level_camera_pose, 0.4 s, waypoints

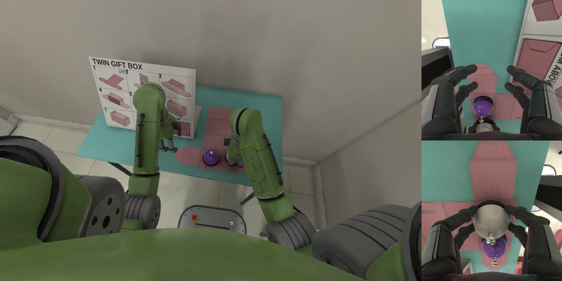R 99 650 264, 1 100 1, -13 1 -99, 45, tips 19 -31 145, 18 30 146, -18 34 146, -18 -36 146. L -154 620 319, 5 100 -1, 13 0 99, 52, tips 18 34 146, 18 -34 147, -18 -34 146, -18 34 147. Base. Camera 1517, 0 89 46, 100 0 0
R525663316501600501487501401045t500500500i500500500m500500500r500500500 L461655330505600499513500599052t500500500i500500500m500500500r500500500 B500500500

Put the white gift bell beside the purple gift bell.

R522663315500600500487500401031t499529490i500457481m500456482r500545482 Li500499500m500500501r500501500
